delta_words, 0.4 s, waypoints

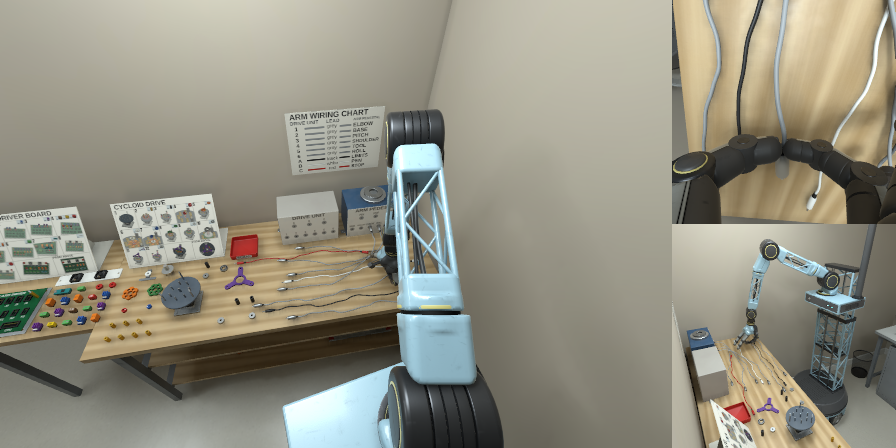R 230 1023 700, 8 99 7, -32 -4 95, 0, tips 0 -14 158, 30 117 163, 0 9 160, -30 117 163. Base. Camera 1075, 0 71 70, 100 0 0

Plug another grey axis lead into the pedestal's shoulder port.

R left 17 up 19 away 53 ccw 26 tipright 3 close 1t500502498i500500500m500495497r500500500 B500500500
